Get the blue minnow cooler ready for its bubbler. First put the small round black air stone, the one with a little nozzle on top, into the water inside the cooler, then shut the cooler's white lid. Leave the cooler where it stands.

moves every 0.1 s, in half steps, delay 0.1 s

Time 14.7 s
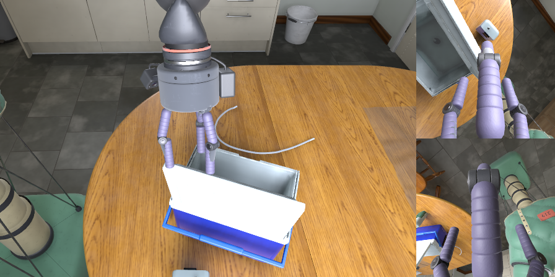C549 R345569263500600500400500493102e286476320 L498592322506593463469466411061e426485369

hold
hold
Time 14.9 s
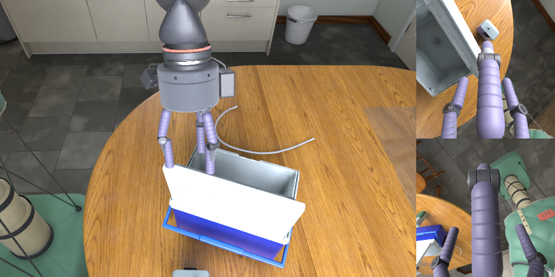C549 R345569263500600500400500493102e286476320 L498592322506593463469466411061e426485369

hold
hold
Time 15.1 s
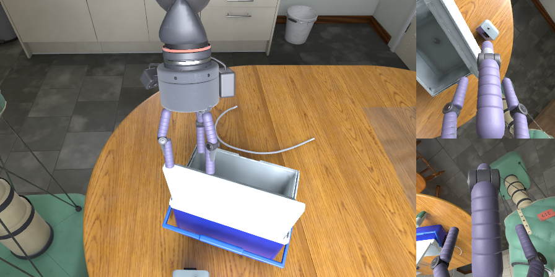C549 R345569263500600500400500493102e286476320 L498592322506593463469466411061e426485369

hold
hold
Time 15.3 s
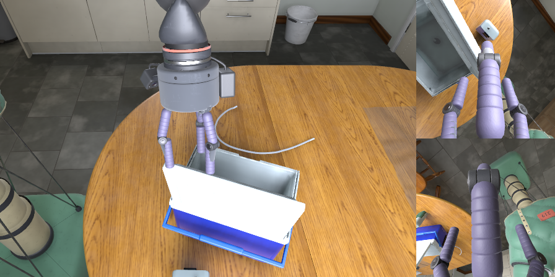C549 R345569263500600500400500493102e286476320 L498592322506593463469466411061e426485369

hold
hold
